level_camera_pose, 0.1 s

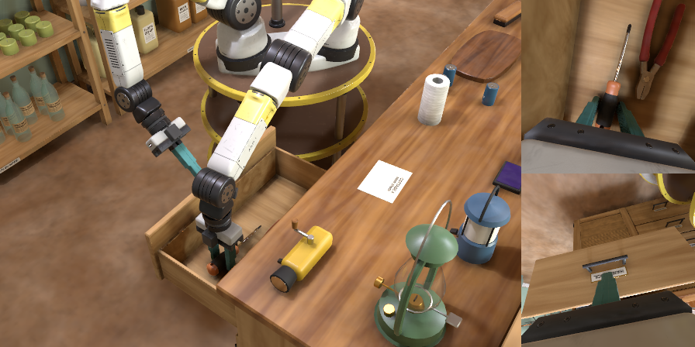R -201 1010 1062, 61 64 -47, 61 -1 79, 0. L -131 1129 860, 0 100 0, 79 0 -61, 41. Camera 1144, -2 69 72, 100 3 0
R450753516561564453561499579000 L467782465500600500579500439041

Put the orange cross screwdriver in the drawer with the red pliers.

L467782465500600500579500439054
